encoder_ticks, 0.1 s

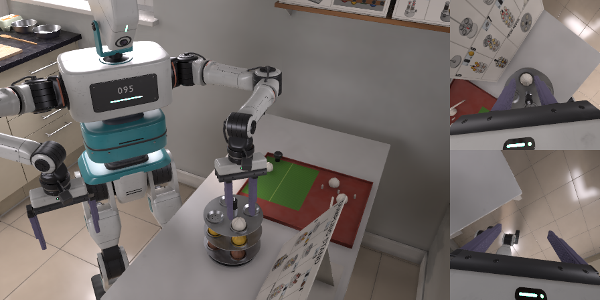R joints 112 55 -115 116 -82 79 -124, 409 -251 938, 0 0 -100, 1 -100 0, 128. L joints 97 34 -92 82 -89 86 38, 566 184 984, 14 -3 -99, -17 -99 0, 51. Torso joints 366. Base. Camera 1292 -236 1758, -74 37 -56, 44 90 2
3320,2679,737,3363,1118,2942,638,128,3153,2440,1003,2985,1031,3032,2482,51,366,0,0,2048

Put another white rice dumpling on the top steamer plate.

3320,2679,738,3363,1118,2943,639,128,3175,2474,1015,2975,1047,3062,2439,54,366,0,0,2048
